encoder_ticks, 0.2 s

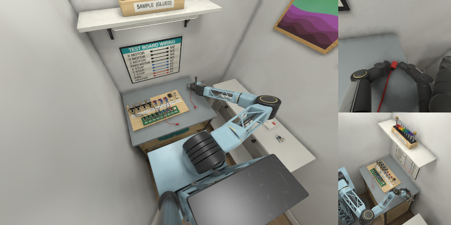R joints 84 93 66 108 16 -40 -6, 768 -401 19, 79 -23 -56, -28 -96 0, 21, tips 0 -23 176, 30 122 159, 0 21 178, -30 125 157. Torso joints 614. Base. Camera 4 177 901, 50 -20 -84, -37 -93 0
3004,3110,2794,3275,2235,1597,1976,21,0,-23,176,30,122,159,0,21,178,-30,125,157,614,0,0,2048

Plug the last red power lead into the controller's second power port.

2994,3129,2809,3282,2231,1527,2004,20,0,-22,176,30,126,156,0,20,178,-30,124,158,612,0,0,2048
